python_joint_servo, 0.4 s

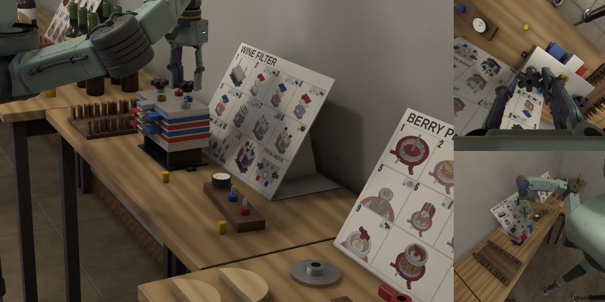R joints 43 107 -67 114 -65 103 -163, 607 123 217, 1 -1 -100, -87 49 -1, 45. Torso joints 592. Base. Camera 664 -1549 655, 2 94 -34, 100 -1 3
arm.servo_j([0.748, 1.866, -1.173, 1.985, -1.137, 1.799, -2.850])
arm.gripper.move(0.045)
torso.move(0.592)
base.move(0.000, 0.000, 0.000)

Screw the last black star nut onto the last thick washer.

arm.servo_j([0.743, 1.840, -1.193, 2.013, -1.155, 1.778, -2.853])
arm.gripper.move(0.035)
